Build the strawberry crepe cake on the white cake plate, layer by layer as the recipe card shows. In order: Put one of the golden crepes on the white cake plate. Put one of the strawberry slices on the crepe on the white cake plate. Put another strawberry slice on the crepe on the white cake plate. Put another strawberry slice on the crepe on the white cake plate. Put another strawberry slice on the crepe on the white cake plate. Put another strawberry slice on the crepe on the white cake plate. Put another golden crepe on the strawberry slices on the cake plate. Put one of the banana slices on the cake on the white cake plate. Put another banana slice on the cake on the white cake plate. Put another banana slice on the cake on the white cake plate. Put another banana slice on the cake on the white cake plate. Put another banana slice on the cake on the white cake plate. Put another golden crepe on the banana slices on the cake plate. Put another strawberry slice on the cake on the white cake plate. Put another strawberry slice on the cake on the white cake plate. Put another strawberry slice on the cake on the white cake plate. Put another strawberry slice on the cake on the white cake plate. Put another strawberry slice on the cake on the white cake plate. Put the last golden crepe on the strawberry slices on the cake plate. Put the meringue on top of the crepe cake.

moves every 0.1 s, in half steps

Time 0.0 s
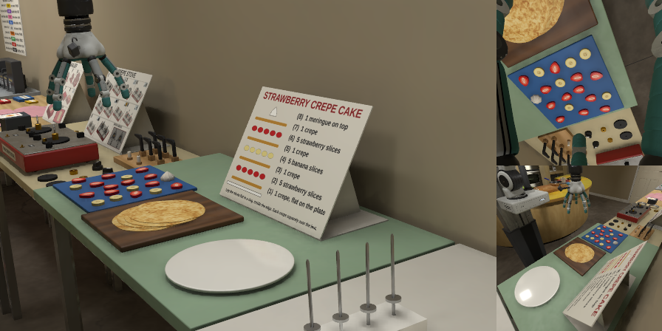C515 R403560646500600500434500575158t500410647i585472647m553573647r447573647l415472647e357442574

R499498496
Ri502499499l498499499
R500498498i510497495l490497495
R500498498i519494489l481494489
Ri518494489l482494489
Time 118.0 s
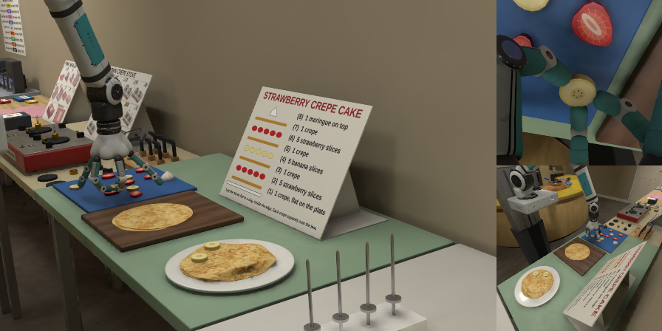C515 R408624676500600500488500401029t500475633i605466636m513517633r487517633l396466637e382475630

R510478486i496502503
R504490491l498499498
hold
hold
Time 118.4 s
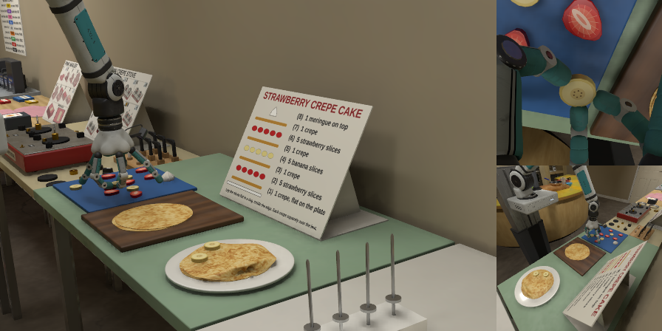C515 R409622675500600500488500401029t500475633i602467638m513517633r487517633l397466638e383472628

R510498486
R522498471l496499497
R541496446i501499499l495499496
R556496426m499499499r501499499
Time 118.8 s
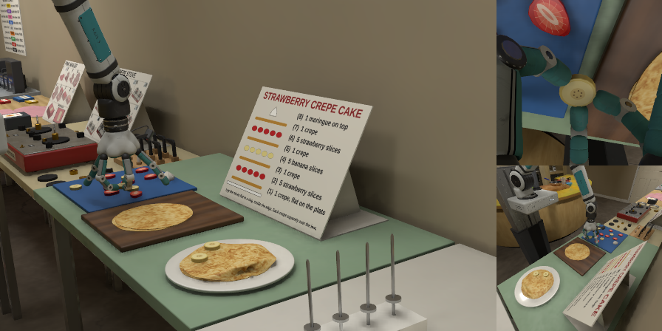C515 R415622667500600500488500401029t500475633i602467638m513517633r487517633l395466636e386471625

R565498415i502499499
R567498414i502500499l497499497
R568498412i501500499
R568498412i501500499
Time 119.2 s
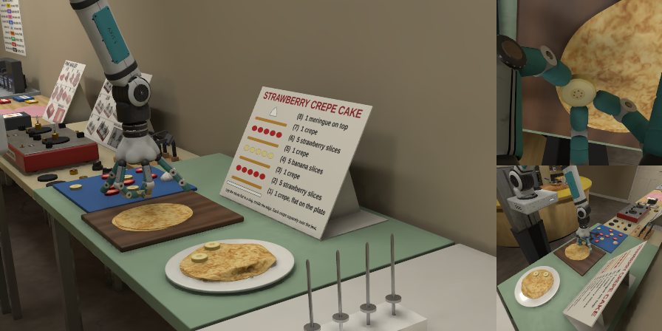C515 R430622648499600501488500401029t500475633i604466637m513517633r488517632l396467637e395469616

R570496413
R568496412l495498496
R568498412
R568500412
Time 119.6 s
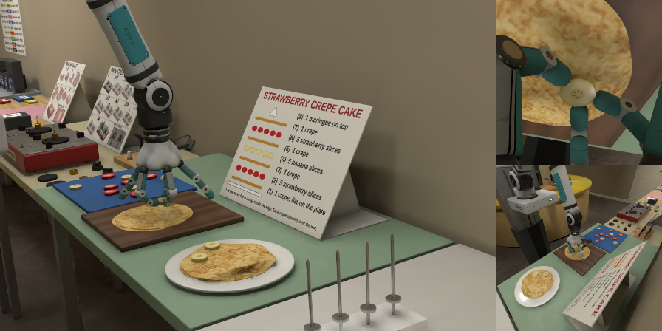C515 R445622630500600501488501401029t500475633i605466636m513517633r488517632l393465635e404469605

R568500412
R570498413
R569496414
R567498414
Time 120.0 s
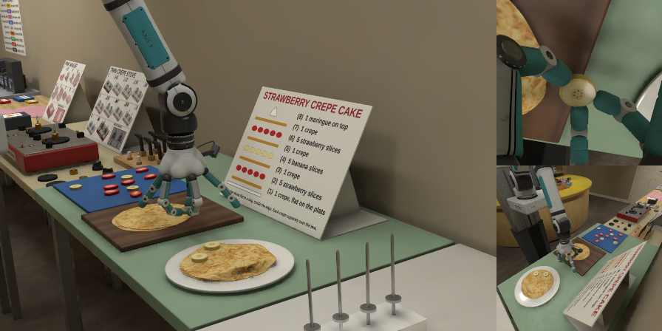C515 R460622611500600501488501401029t500475633i605466636m513517633r488517632l392465633e412470593

R567498414
R567498414
R567496414
R565498413
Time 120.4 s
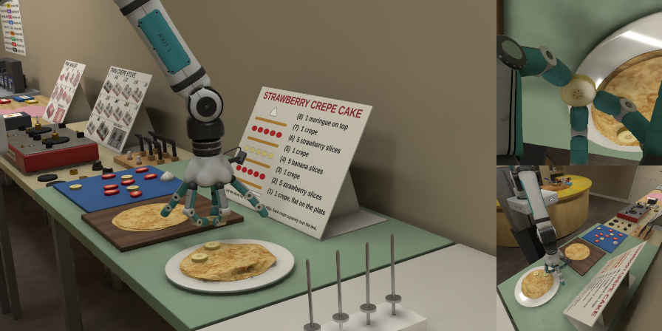C515 R475621592499600501488501401029t500475633i605466636m513517633r488517632l392465633e418474582

R564500417
R561504423
R552512433
R541520444
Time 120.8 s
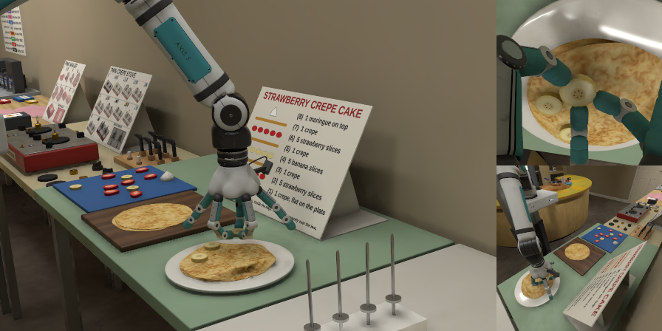C515 R488624577499600501488501401029t500475633i605466636m513517633r488517632l392465633e424480572

R525526465
R511526482
R503516495
hold
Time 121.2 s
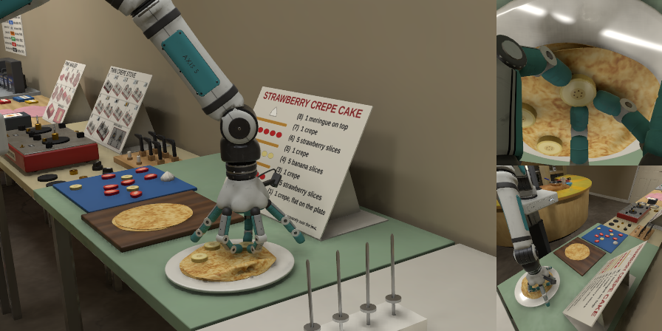C515 R491629573499600500488500401029t500475633i605466636m513517633r488517632l392465633e427486570

R498496500
hold
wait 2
R498498501
R495498503
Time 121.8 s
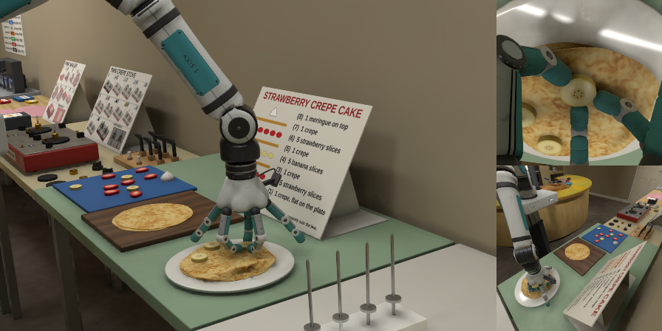C515 R491628573500600500488500401029t500475633i605466636m513517633r488517632l392465633e427486570

hold
hold
hold
R498500500t500501500r500499500
Rt500499500m500499500r500499500
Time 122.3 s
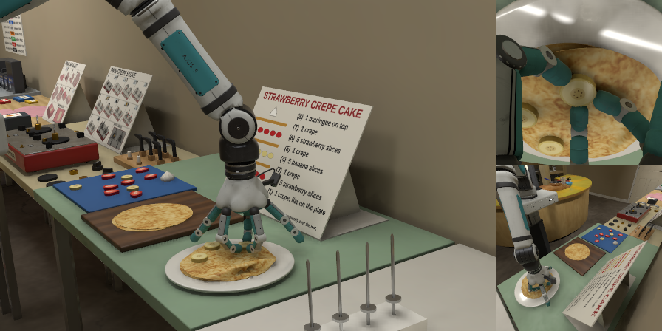C515 R490628573500600500488500401029t500475633i605466636m513517633r487517633l392465633e427486570

R498498500m500501500r500501500
R498492501m501501500r500501500
R493480504t500499500m501502500r499502500
R484470514500498500500
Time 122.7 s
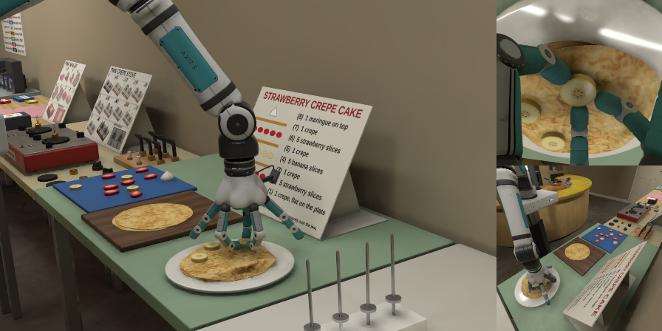C515 R490627574500600500488500401031t500474633i605466636m513518633r487518633l392465633e426484570

R463470538500496500500t500495500m503504500r497504500
R443476562500494500500t500492502i504499497m506507501r494508501l498499498
R431486575500492500500t500493503i506498495m506508502r494508502l497499497
R428492581500492500500t500497502i506498495l496499497
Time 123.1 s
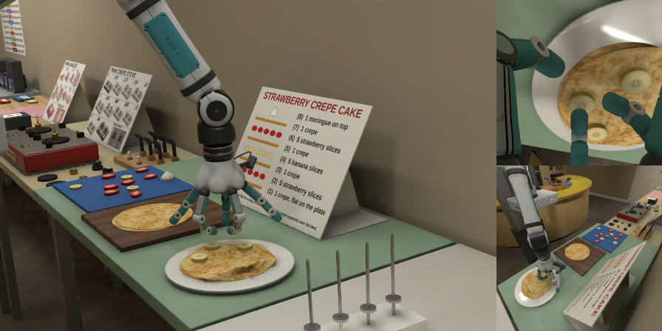C515 R478622588500600500493500400049t500466635i609465633m519526634r481526634l391464633e421476577

R426496580500492500500t500499500i505498496
R426498580500492500500t500500499l497499497
R425498582502494500500t500500499
R425498582501494502500
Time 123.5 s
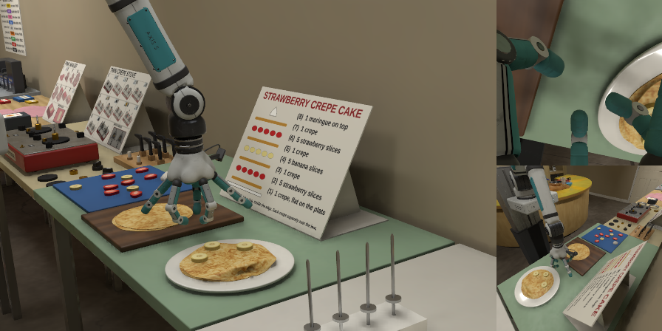C515 R462622606500600500498500400051t500466634i612464630m520527635r480527635l388464630e414471588

R428498581500492502500i501500499
R428500581500492500500
R428500581502492500500
R428498581502494500500i502499498
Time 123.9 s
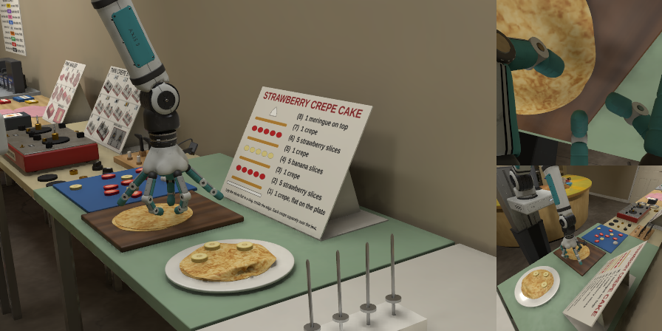C515 R448622622500600500504500400052t500466634i611464631m520527635r480527635l388463629e407469599

R430498581502494500500
R430500581502492500500
R430500579502492500500i501500499
R428498579502492500500
